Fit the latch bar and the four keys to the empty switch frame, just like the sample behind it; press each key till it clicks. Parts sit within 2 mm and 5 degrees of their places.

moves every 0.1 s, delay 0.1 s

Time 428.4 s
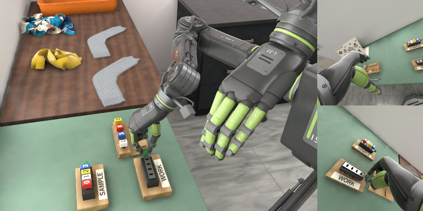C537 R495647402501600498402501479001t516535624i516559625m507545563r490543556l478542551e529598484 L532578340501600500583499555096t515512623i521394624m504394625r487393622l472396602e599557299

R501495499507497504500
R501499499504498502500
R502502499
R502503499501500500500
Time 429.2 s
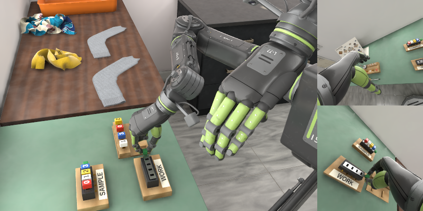C537 R494647402497600508403499476001t516535624i516559625m507545563r490543556l478542551e526596481 L532578340501600500583499555096t515512623i521394624m504394625r487393622l472396602e599557299

R501501499499500500500
hold
R502500500499500500500
R503500500498501500500
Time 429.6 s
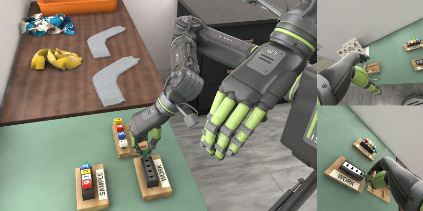C537 R494648402497600506403499476001t516535625i516558625m507545563r490543556l478542551e526597481 L533578340501600500583499555096t515512623i521394624m504394625r487393622l472396602e599557299

R502501501498501500500
R500501501497500500500
R500500500498499499500
R501499500
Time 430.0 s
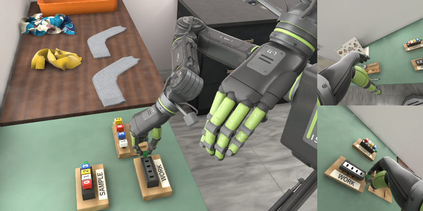C537 R495649402498600503403498476001t516535625i516559625m507545563r490543556l478542551e528598482 L532578340501600500583499555096t515512623i521394624m504394625r487393622l472396602e599557299

hold
hold
R501500500t500505499i500495499
Rt499500500i500499500
Rt500498500i500502500
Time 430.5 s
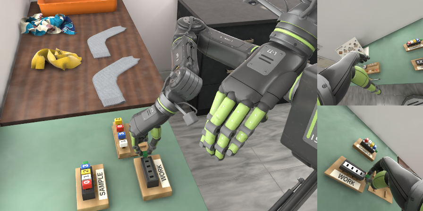C537 R495649402498600503403499476002t516535625i516559626m507545563r490543556l478542551e528598483 L532578340501600500583499555096t515512623i521394624m504394625r487393622l472396602e599557299

Rt500496500i500504500
Rt500489499i500510499m500500502r500499502l500499501
R501497500t500486499i499513499m500500504r500497503l501497503
R501490500t499490500i499510500m500499504r500498506l500498504
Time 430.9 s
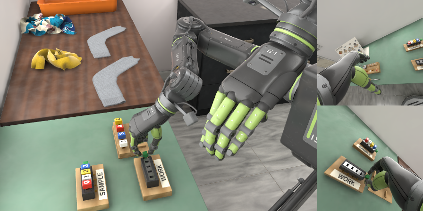C537 R495649402498600503403499476013t516528624i516566625m507545564r490542557l478542551e528598483 L532578340501600500583499555096t515512623i521394624m504394625r487393622l472396602e599557299

R498483503m500498508r500499504l501498506
R486482516m500499507r500500503
R474485531499501499500r500500502l501500504
R467491539498501499500m500501502r500500502l500500502
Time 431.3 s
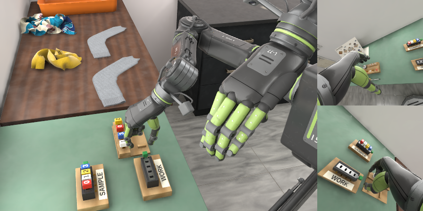C537 R490643407498600503403499476023t515520625i515574626m507543572r490540562l479539557e530598485 L533578340501600500583499555096t515512623i521394624m504394625r487393622l472396602e599557299

R467497539498501499500r500500502l500500502
R475505531m500500501r500500502
R484511520r500500502
R492511509
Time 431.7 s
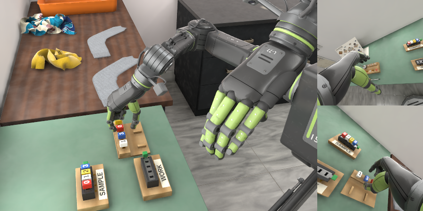C537 R479643420500600500403500477024t515520625i515574626m507544574r490540564l478539559e538604493 L532578341501600500583499555096t515512623i521394624m504394625r487393622l472396602e599557299

R498506503r500500501
R501502500
hold
R501499499
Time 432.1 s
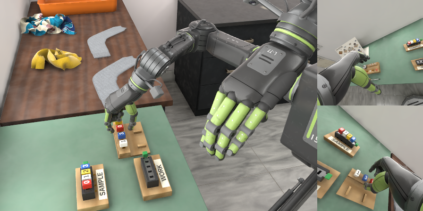C537 R476647423500600500403500477023t515520625i515574626m507543574r490540566l479539560e539605494 L533578340501600500583499555096t515512623i521394624m504394625r487393622l472396602e599557299

hold
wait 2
R500504499500501500500t500506500i500494500
R500509499
R500511499t500506500i500494500
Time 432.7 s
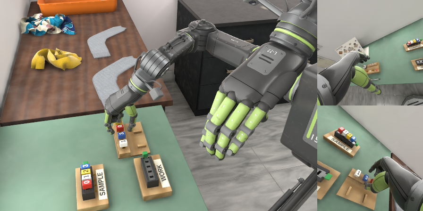C537 R476648423500600500402500478019t515523625i515571626m507543574r490540566l479539560e539605494 L533578340501600500583499555096t515512623i521394624m504394625r487393622l472396602e599557299

R501510500t500505500i500494500
R501506500t500505500i500494500
R501502499t500505500i500494500
Rt500505500i500494500
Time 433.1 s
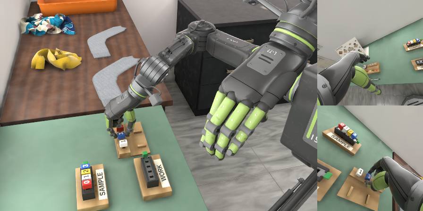C537 R476652423500600500402500478010t515529625i515564626m507543574r490540566l479539560e539605494 L532578340501600500583499555096t515512623i521394624m504394625r487393622l472396602e599557299

Rt501504499i501495499
Rt501509497i502490497m500500498r500500498l500500498
Rt501514495i502486495m500500497r500500497l501500497
Ri502487495m500500497
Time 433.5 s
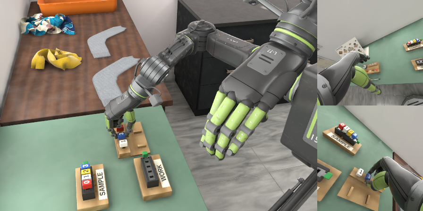C537 R476652423500600500402500478007t515530624i516561626m507544573r490540565l478539559e539605494 L533578340501600500583499555096t515512623i521394624m504394625r487393622l472396602e599557299

Rt501516495i502485495m500500497r500500497l501501497
Rm500500497r500500497
Rm500500497l501500498
Rm500500497r500500497l500500498
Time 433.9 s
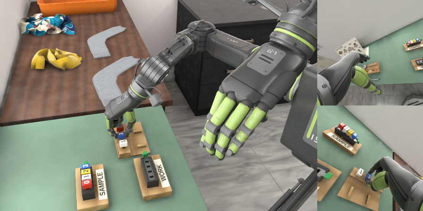C537 R476652423500600500402500478007t515530624i515562626m507544569r490540561l479540555e539605494 L533578340501600500583499555096t515512623i521394624m504394625r487393622l472396602e599557299

hold
R501498500m500500497r500501497l500500498
R501494500
R501488500m500500497l500501498
R501478499
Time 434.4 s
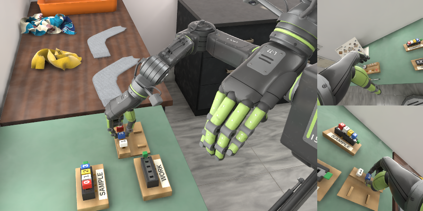C537 R476652423500600500402500478007t515530624i515562626m507544566r490541558l479540553e539605494 L532578340501600500583499555096t515512623i521394624m504394625r487393622l472396602e599557299

R503470497m500501498r499501499
R511470485
R521476472
R527486462r500501499l500501499e484483484
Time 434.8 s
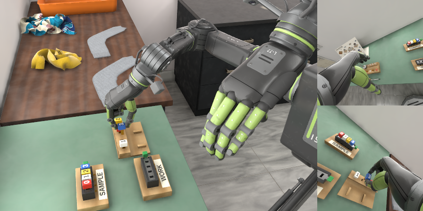C537 R478641420500600500402500478008t515530624i515562626m507545563r490542557l478541551e538603492 L533578340501600500583499555096t515512623i521394624m504394625r487393622l472396602e599557299

R530495459500499500500
R529499460
R527502464
R520505473
